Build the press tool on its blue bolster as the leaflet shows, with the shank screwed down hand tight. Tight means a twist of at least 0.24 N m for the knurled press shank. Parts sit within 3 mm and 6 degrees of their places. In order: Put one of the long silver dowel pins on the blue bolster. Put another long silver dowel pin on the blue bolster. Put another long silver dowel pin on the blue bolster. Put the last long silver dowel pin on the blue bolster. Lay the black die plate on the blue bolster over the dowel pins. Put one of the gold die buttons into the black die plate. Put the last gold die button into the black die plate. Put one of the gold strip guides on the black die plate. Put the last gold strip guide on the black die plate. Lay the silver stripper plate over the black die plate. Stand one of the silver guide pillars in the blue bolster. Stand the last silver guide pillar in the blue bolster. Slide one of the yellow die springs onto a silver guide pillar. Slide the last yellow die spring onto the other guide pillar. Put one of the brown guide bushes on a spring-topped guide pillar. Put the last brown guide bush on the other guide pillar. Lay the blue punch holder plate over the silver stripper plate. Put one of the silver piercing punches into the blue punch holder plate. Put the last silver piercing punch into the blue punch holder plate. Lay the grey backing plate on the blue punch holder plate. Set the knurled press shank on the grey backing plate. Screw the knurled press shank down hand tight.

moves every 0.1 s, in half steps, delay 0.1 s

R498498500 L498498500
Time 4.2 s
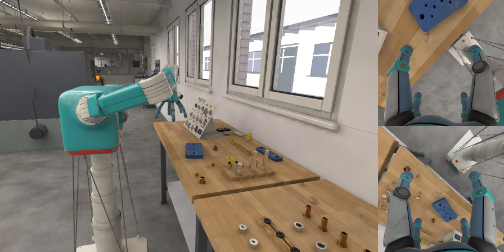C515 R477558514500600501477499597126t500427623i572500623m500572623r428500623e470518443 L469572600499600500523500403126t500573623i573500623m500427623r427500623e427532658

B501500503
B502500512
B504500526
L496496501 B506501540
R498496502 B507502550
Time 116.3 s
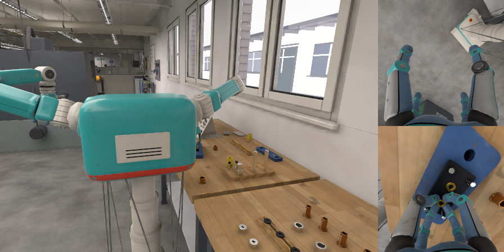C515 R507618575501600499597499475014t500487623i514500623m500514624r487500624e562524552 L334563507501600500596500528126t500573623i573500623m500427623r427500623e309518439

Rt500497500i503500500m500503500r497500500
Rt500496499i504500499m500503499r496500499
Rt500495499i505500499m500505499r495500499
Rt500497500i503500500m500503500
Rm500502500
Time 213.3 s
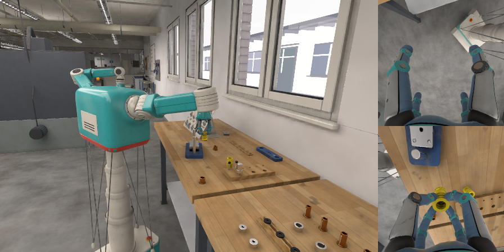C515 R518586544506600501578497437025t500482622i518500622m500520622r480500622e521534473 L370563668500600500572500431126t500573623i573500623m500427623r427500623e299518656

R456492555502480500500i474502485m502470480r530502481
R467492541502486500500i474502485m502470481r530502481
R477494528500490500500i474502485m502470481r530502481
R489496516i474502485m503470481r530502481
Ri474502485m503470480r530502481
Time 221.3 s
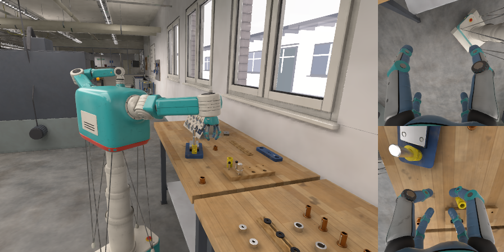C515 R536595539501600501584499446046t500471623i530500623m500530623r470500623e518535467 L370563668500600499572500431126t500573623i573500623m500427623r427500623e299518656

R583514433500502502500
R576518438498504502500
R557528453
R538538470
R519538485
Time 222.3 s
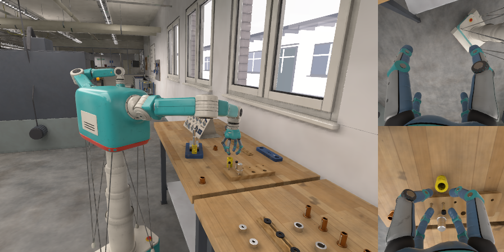C515 R557607523500600500583500444046t500471623i530500623m500530623r470500623e516537464 L370563668500600499572500431126t500573623i573500623m500427623r427500623e299518656

hold
hold
hold
R499510508
R499522516
R499530520e511520516
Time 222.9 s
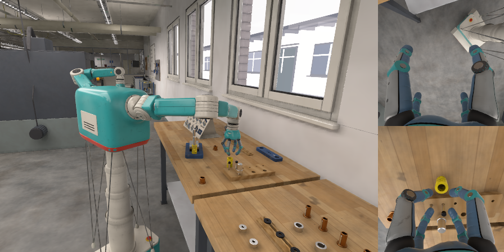C515 R557610524500600500583500444046t500471623i530500623m500530623r470500623e517539465 L370563668500600499572500431126t500573623i573500623m500427623r427500623e299518656

R499530518e513516520
R498530512
R497528504
R498522498
R498516498
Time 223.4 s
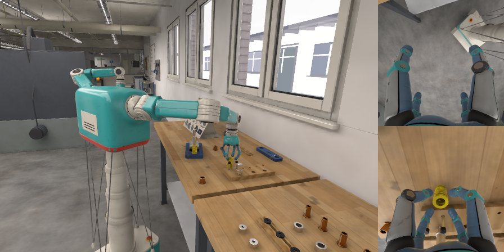C515 R557619527500600500583500444046t500471623i530500623m500530623r470500623e519543468 L370563668500600499572500431126t500573623i573500623m500427623r427500623e299518656

hold
R500500500
R500498500t500503500i497500500m500496500r504500500
Rt500504500i496500500r505500500
Ri496500500m500496500r505500500
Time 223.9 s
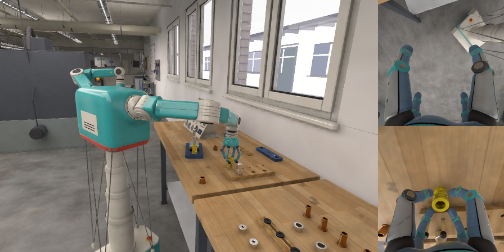C515 R557619527500600500583500444040t500473623i527500623m500527623r474500623e519544468 L370563668500600499572500431126t500573623i573500623m500427623r427500623e299518656

Rt500504500i496500500m500496500r505500500
Rt500504500i496500500m500496500r505500500
Rt500504500i496500500m500496500r505500500
Rt500504500i496500500m500496500r505500500
Rt500504500i496500500m500496500r500500499
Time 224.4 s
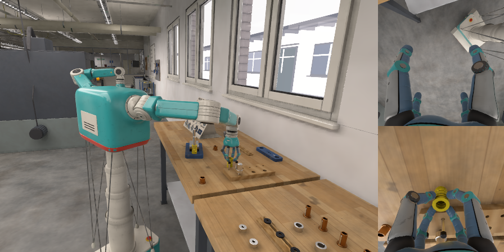C515 R557619527500600500583500444031t500478623i522500623m500522623r479500623e519544468 L370563668500600499572500431126t500573623i573500623m500427623r427500623e299518656

Rt500500501i496500500m500495500
Rt500503499i494500498m500494498r508500497
Rt500512495i483500492m500483492r520500492
Rt500516491i478500488m500478487r525500488
Rm500479488r523500488
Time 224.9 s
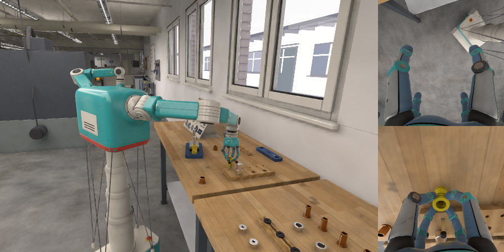C515 R557620527500600500583500444026t500480623i520500623m500520622r481500623e519544468 L370563668500600499572500431126t500573623i573500623m500427623r427500623e299518656

hold
Rt500514493
hold
Rr522500489
R498492500500498500500
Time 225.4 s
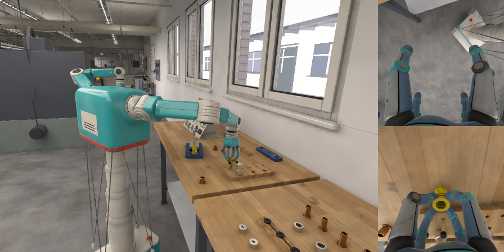C515 R557620527500600500583500444026t500480622i520500622m500520622r481500623e519544468 L370563668500600499572500431126t500573623i573500623m500427623r427500623e299518656

R495474503500496500500
R492454513500492500500
R477448539500480500500
R461454562500470500500t500515492i478500488m500478488r523500488
R452460579500466500500t500517490i475500485m500475485r526500485
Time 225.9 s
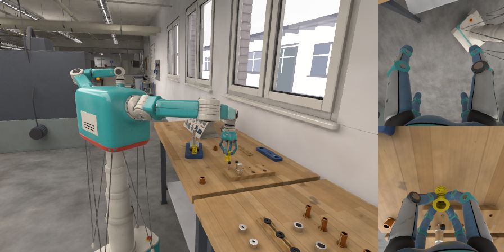C515 R552610535500600500590500456026t500480622i520500622m500520622r481500623e520542471 L370563668500600499572500431126t500573623i573500623m500427623r427500623e299518656

R449462583500464500500t500519489i473500483m500473483r529500483
R447464582500464500500t500520488i472500482m500472482r530500481
R447464582500464500500
R449464583500464500500
R449464583500464500500
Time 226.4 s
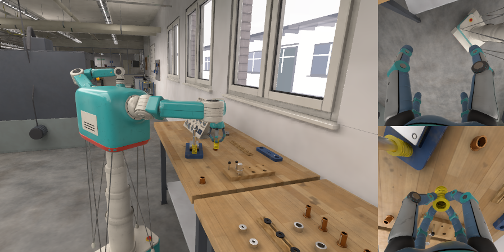C515 R538600558500600500599500489025t500481622i520500622m500520622r481500622e526546486 L370563668500600499572500431126t500573623i573500623m500427623r427500623e299518656

R447464582500464500500
R449464581500464500500
R449464581500464502500
R449464583502464502500
R449464581502466500500
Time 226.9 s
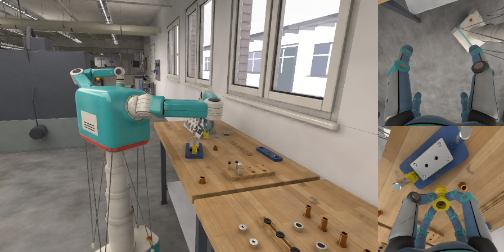C515 R522590583500600501596500527025t500481622i520500622m500520622r481500622e528547508 L371563668500600499572500431126t500573623i573500623m500427623r427500623e299518656

R452466575500468498500
R458470564500472498500
R467476551500476500500
R475480536500482500500
R481486525502488500500
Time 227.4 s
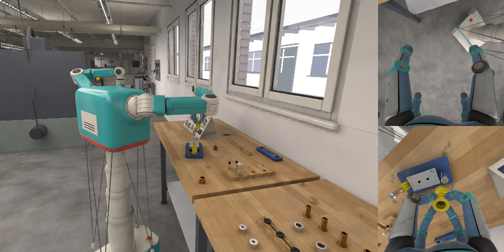C515 R513585597500600500588500547025t500481622i520500622m500520622r481500622e525545526 L370563668500600499572500431126t500573623i573500623m500427623r427500623e299518656

R490490512
hold
R500496498500500500500
hold
hold
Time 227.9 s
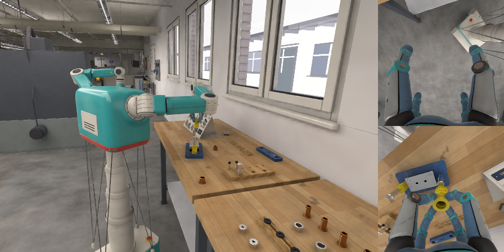C515 R512584599500600501587499549025t500481622i520500622m500520622r481500622e525545528 L371563668500600499572500431126t500573623i573500623m500427623r427500623e299518656

hold
Rt500520489i472499483m499471482r530499482
hold
hold
hold
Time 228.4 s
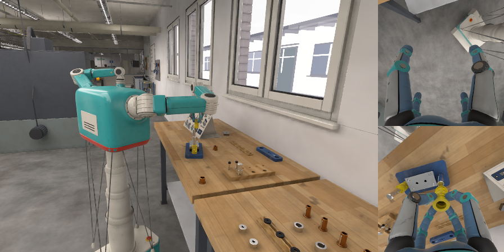C515 R512584599500600501587499549025t500481622i520500622m500520622r481500623e525545528 L371563668500600499572500431126t500573623i573500623m500427623r427500623e299518656

R496498499
R492500501
R489502502498500498500
R489500502
R490500500e500492502
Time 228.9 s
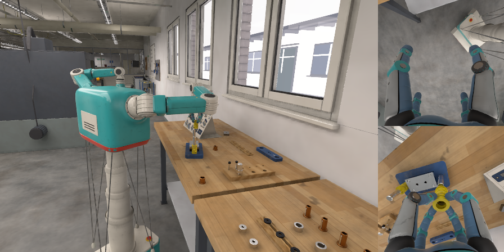C515 R511585599501600500587499549025t500481622i520500622m500520622r481500623e525545529 L371563668500600499572500431126t500573623i573500623m500427623r427500623e299518656

R488500500498500500500i472499483m499471482r529499482e500486502
R490500500i472499483m499471482r529499482e500486502
R492502501498500498500i472499483m499471482r529499482e499490504 Le500494500
R494502501i472499483m499471482r529499482e500490500
R496506499i472499483m499471482r529499482
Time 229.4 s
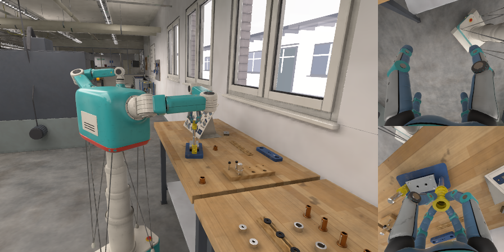C515 R508586599502600499587499549025t500481622i520500622m500520622r481500623e524542530 L371563668500600500572500431126t500573623i573500623m500427623r427500623e299518656

R498508498i472499483m499471482r529499482
R498508498i472499483m499471482r529499482
R498508498i472499483m499471482r529499482
R500506500i472499483m499471482r529499482
R498504500i472499483m499471482r529499482
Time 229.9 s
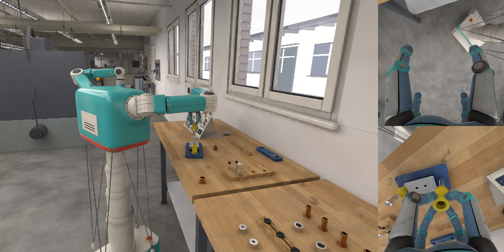C515 R508589599502600499587499549025t500481622i520500622m500520622r481500623e524543530 L371563668500600499572500431126t500573623i573500623m500427623r427500623e299519656

R498500500i472499483m499471482r529499482
Ri472499483m499471482r529499482
Ri472499483m499471481r529499482
Ri472499483m498471481r529499482
R498502498i472499483m498471481r529499482
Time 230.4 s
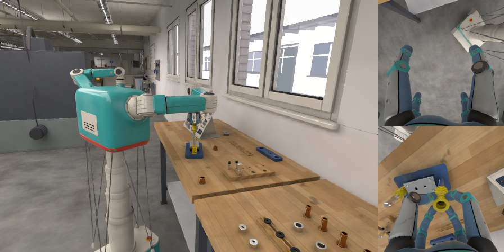C515 R508589599502600499587499549025t500481622i520500622m500520622r481500623e524543530 L371563668500600499572500431126t500573623i573500623m500427623r427500623e299519656

R498512498i472499483m498471482r529499482
R500524498i472499483m498471482r529499482
R500532500i472499483m498471481r529499482
R498538500i472499483m498471481r529499482
R498542500i472499483m498471481r529499482
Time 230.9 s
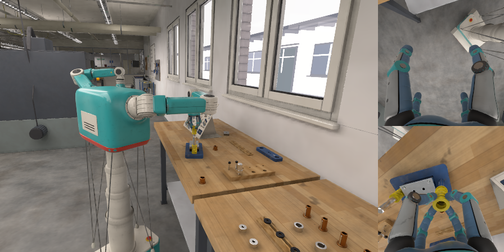C515 R508598599502600498587499549025t500481622i520500622m500520622r481500623e524547530 L371563668500600499572500431126t500573623i573500623m500427623r427500623e299519656

R498542498i472499483m498471481r529499482
R498540500i472499483m498471481r529499482
R498536498i472499483m498471481r529499482
R500530498i472499483m498471481r529499482
R500526498i472499483m498471481r529499482
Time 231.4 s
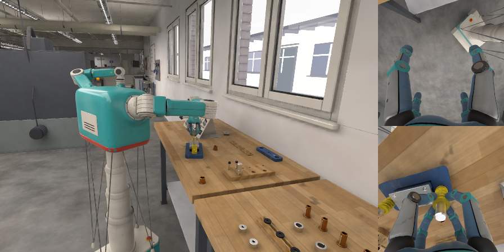C515 R508608599502600499587499549025t500481622i520500622m500519622r481500623e524553529 L371563668500600499572500431126t500573623i573500623m500427623r427500623e299519656

R498522500i472498483m498471481r529498482
R498516500i472498483m498471481r529498482
R498510500i472498483m498471481r529498482
R498506498i472498483m498471481r529498482
Ri472498483m498471481r529498482
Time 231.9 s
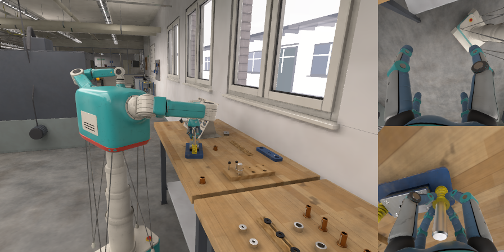C515 R508613599502600499587499549025t500481622i520500622m500520622r481500623e524555529 L371563668500600499572500431126t500573623i573500623m500427623r427500623e299519656

Ri472498483m498471481r529498482
Ri472498483m498471481r529498482
Ri472498483m498471481r529498482
R500498500t500511495i485499493m499484492r516499493
Rt500501500i499500500m500499500r501500500
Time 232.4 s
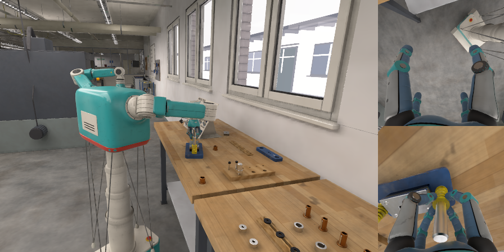C515 R508613599502600499587499549026t500480622i520500622m500520622r480500623e524555529 L370563668500600499572500431126t500573623i573500623m500427623r427500623e299519656

Rt500499500i501500500m500501500r499500500
Rt500497500i502500500m500502500r498500500
Rt500497499i503500499m500503499r497500499
Ri502500500
Rm500502500
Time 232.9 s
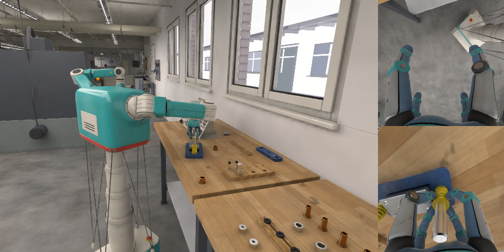C515 R508613600502600499587499549034t500476622i524500622m500524622r476500622e524555529 L370563668500600499572500431126t500573623i573500623m500427623r427500623e299519656

Rt500499501i502500501m500502501r497500501
Rt500498501m500502501
hold
Ri502500500r499500500
Rm500501500
hold
Rt500499500
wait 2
R498470498
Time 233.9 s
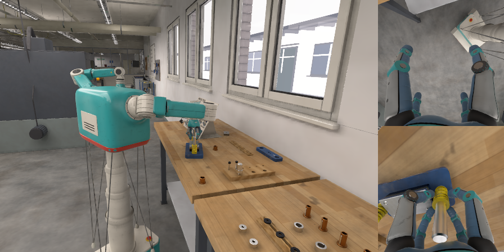C515 R508613600502600499587499549039t500474623i526500623m500526623r474500623e524555529 L371563668500600499572500431126t500573623i573500623m500427623r427500623e299519656

R498442500
R500418500
R505406497500502500500m500501500r499500500
R533420487500510500500
R565446479502518502500
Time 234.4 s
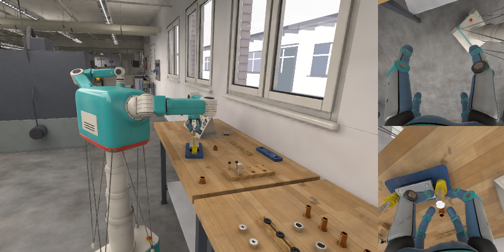C515 R509595599502600499588498548039t500474623i526500623m500526623r474500623e525545528 L370563668500600499572500431126t500573623i573500623m500427623r427500623e299519656

R590474471502522502500
R601496467500522500500
R603514467500522500500
R597528470502522500500
R578550473502522500500
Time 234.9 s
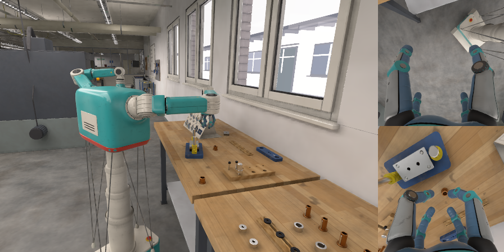C515 R537594591501600500596500527040t500474623i526500623m500527623r473500623e527545519 L370563668500600499572500431126t500573623i573500623m500427623r427500623e299519656

R556570479500522500500
R533572487500518500500
R515562495500514500500
R505548497500510500500
R500532498502508500500
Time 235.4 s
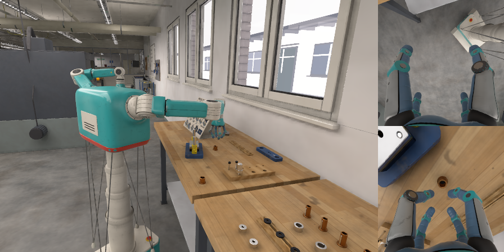C515 R546612588499600499599501512040t500474623i526500623m500527623r473500623e527553518 L371563668500600499572500431126t500573623i573500623m500427623r427500623e299519656

R498514500
R498504500
hold
hold
hold
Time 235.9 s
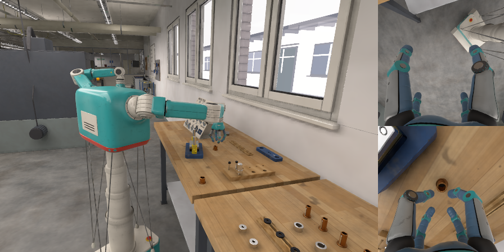C515 R546614588499600500600501510040t500474623i526500623m500527623r473500623e527554518 L371563668500600499572500431126t500573623i573500623m500427623r427500623e299519656

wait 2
R493508505
R488520510498500498500
R488530512
R490530510
R493530505
R496526501
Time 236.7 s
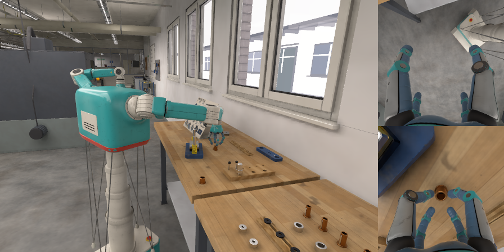C515 R544622591500600499600500510040t500474623i526500623m500527623r473500623e525558521 L371563668500600499572500431126t500573623i573500623m500427623r427500623e299519656

R498520498
R500514498
R500506500
R498500500
hold
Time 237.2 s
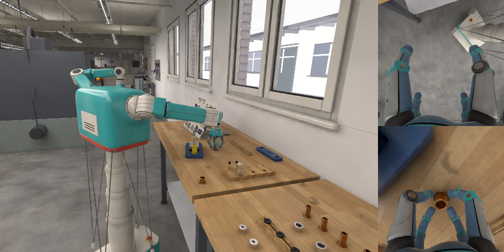C515 R544626591500600500600500510040t500474623i526500623m500527623r473500623e525560521 L371563668500600499572500431126t500573623i573500623m500427623r427500623e299519656

Rt500504500i496500500m500495500r505500500
hold
Rt500504500i496500500r505500500
Rt500504500i496500500m500495500r505500500
Rt500504500i496500500m500495500r505500500
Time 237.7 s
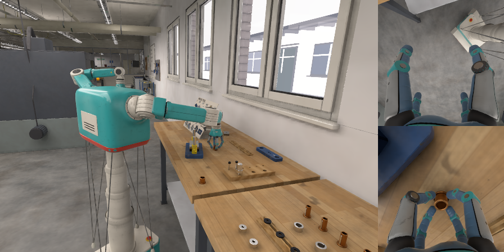C515 R544626591500600500600500510030t500478623i522500623m500522623r479500623e525560521 L371563668500600499572500431126t500573623i573500623m500427623r427500623e299519656

Rt500504500i496500500m500495500r505500500
Rt500504500i496500500m500495500r505500500
Rt500504500i496500500m500499500r503500500
Rt500501500i499500500m500498499r502500499
Rt500508496i488500494m500486493r514500493
Rt500516491i477500486m500475485r525500485
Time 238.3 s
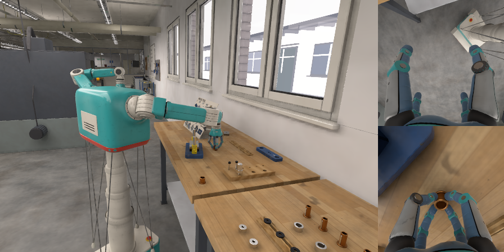C515 R544626591500600500600500510023t500482623i519500623m500519624r482500624e525560521 L370563668500600499572500431126t500573623i573500623m500427623r427500623e299519656

Rt500521486i470500479m500469479r531500478
Rt500518489i474500484m500473483r527500482
Rt500514492i480500489m500478488r522500487
hold
hold
R498472500500496500500
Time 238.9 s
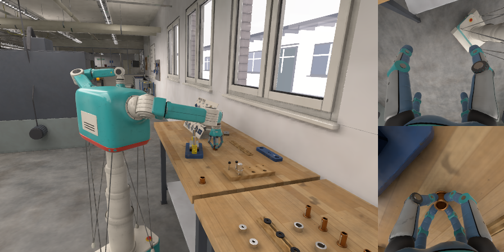C515 R544626591500600500600500510020t500484622i517500622m500517623r484500623e525560521 L371563668500600499572500431126t500573623i573500623m500427623r427500623e299519656

R494444501500492500500
R481420505500486498500
R464410508500478500500t500515492i478500488m500477487r523500487
R443412512500474500500t500517490i475500485m500474484r526500484
R426422516500474500500t500519488i473500482m500471481r528500481
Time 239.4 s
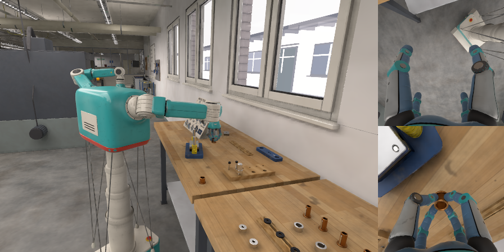C515 R536607592501600500597499526020t500484622i517500622m500517622r484500623e527551520 L371563668500600499572500431126t500573623i573500623m500427623r427500623e299519656

R417434520500474500500t500520488i472500481m500470480r530500480
R417444520500474502500
R428454516500478502500i472500482
R441462512500484500500
R456472509500488500500
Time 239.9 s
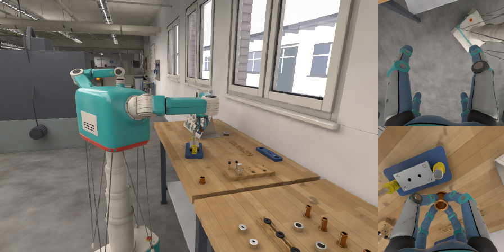C515 R518594597501600500590499544019t500484622i517500622m500517622r484500623e526545525 L370563668500600499572500431126t500573623i573500623m500427623r427500623e299519656

R468480507500490500500
R483488503
hold
hold
hold
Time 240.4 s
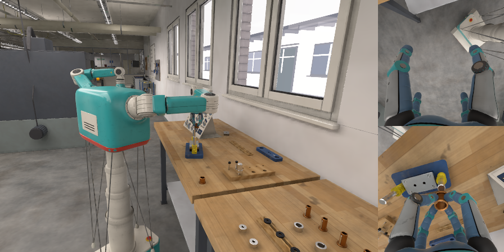C515 R512590598501600500587499549019t500484622i517500622m500517622r484500623e525544527 L371563668500600499572500431126t500573623i573500623m500427623r427500623e299519656

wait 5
R496498499
R492500501
R489502502
R489502502500500502500
R489500502
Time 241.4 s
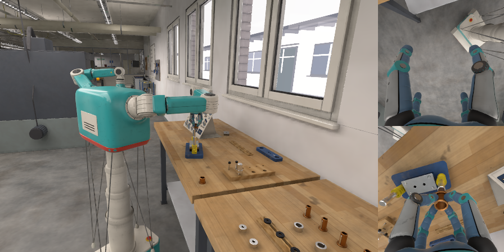C515 R511591599501600500587499549019t500484622i517500622m500517622r484500623e525544528 L370563668500600499572500431126t500573623i573500623m500427623r427500623e299519656

R489500502
R489502502
R491502503
R494504501
R496506499
